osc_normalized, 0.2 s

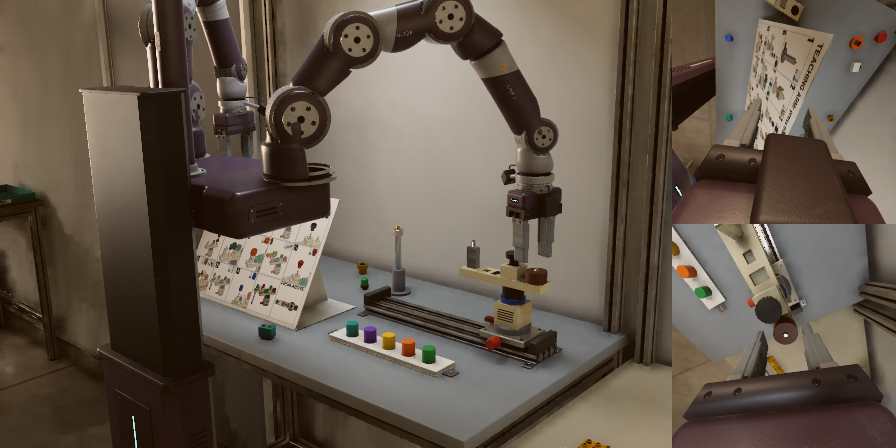R 409 -448 207, 0 0 -100, 97 -25 0, 49. L 303 306 322, 0 0 -100, 99 14 0, 62. Base. Camera -825 -1180 623, 68 69 -24, 71 -71 -3

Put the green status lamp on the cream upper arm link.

[0.043, 0.220, 0.161, -0.003, -0.004, 0.050, -0.11, -0.002, 0.001, 0.000, 0.000, 0.000, 0.000, -0.31, 0.000, 0.000, 0.000]
